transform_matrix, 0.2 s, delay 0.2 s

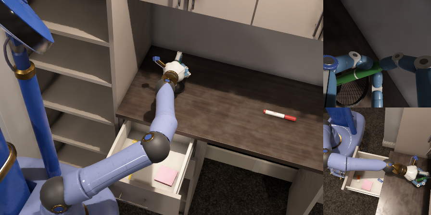R 246 735 897, -3 95 -30, 86 17 48, 14, tips 0 -16 132, 11 7 131, -14 8 132. Camera 517 -525 2072, -17 64 -75, 95 30 4
matrix: -0.508 0.861 -0.026 0.246 0.244 0.173 0.954 0.735 0.826 0.479 -0.298 0.897; gripper: 0.014; thumb: 0.000 -0.016 0.132; index: 0.011 0.007 0.131; middle: -0.014 0.008 0.132

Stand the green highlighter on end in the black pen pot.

matrix: -0.509 0.860 -0.028 0.245 0.242 0.174 0.954 0.734 0.826 0.479 -0.297 0.890; gripper: 0.000; thumb: 0.000 -0.011 0.129; index: 0.010 0.006 0.131; middle: -0.007 0.001 0.126
